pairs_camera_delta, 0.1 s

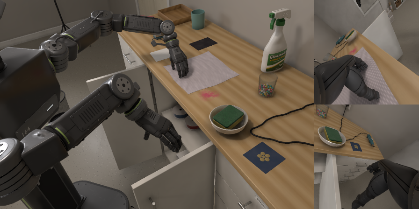R 14 102 732, 12 76 64, 93 14 -34, 81, tips 13 -10 103, 18 89 104, 3 90 105, -11 90 102, -24 88 86. L 95 -154 1212, 13 76 63, -39 -55 74, 68, tips 13 1 104, 18 -80 105, 3 -80 105, -10 -80 102, -23 -78 91. Camera 1562, -13 -76 -64

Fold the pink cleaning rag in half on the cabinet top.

R: position x=+0 y=+0 z=+0 | L: position x=-7 y=+5 z=+0 rotation rx=-0.2 ry=-0.8 rz=-0.6 grip=-1 thumb thumb_x=+0 thumb_y=+1 thumb_z=+0 index index_x=+0 index_y=-1 index_z=+0 middle middle_x=+0 middle_y=+0 middle_z=+0 ring ring_x=+0 ring_y=+0 ring_z=+0 little little_x=+0 little_y=-2 little_z=-1
